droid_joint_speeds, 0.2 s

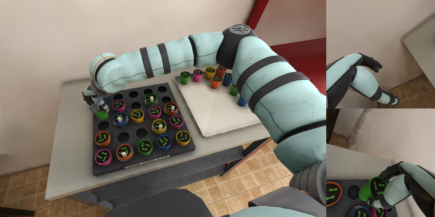R joints 92 32 -83 98 78 -63 71, 475 77 145, 0 0 -100, 74 68 0, 43, tips 12 12 105, 18 68 105, 4 68 105. L joints 40 94 -19 128 100 -97 94, 428 351 262, 0 0 -100, -97 -26 0, 68, tips 13 1 105, 18 -80 106, 3 -80 106. Torso joints 294. Base. Head -18 48. Camera 106 -22 555, 58 -21 -79, -31 -95 3

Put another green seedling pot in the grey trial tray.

[-0.02, -0.27, -0.16, -0.22, -0.22, 0.14, 0.11, 0.65, 0.000, 0.000, 0.000, 0.000, 0.000, 0.000, 0.000, 0.000, 0.000, 0.04, 0.03, 0.02, 0.00, 0.05, -0.02, 0.00, 0.15, 0.000, 0.000, 0.000, 0.000, 0.000, 0.000, 0.000, 0.000, 0.000, -0.013, 0.000, 0.000, 0.00, 0.00, 0.00]
